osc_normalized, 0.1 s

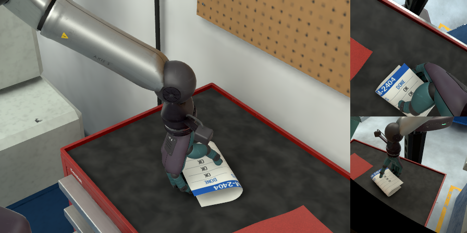R 394 -356 40, 36 -60 -71, -39 60 -70, 55, tips 15 13 124, 21 85 125, 4 81 125, -12 82 122, -28 84 110. Camera -317 -375 720, 79 9 -60, 13 -99 1

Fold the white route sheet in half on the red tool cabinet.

[0.000, 0.000, 0.000, 0.000, 0.000, 0.000, -0.11, 0.000, 0.000, 0.000, 0.000, 0.000, 0.000, 0.000, 0.000, 0.000, 0.000, 0.000, 0.000, 0.000, 0.000, 0.000]
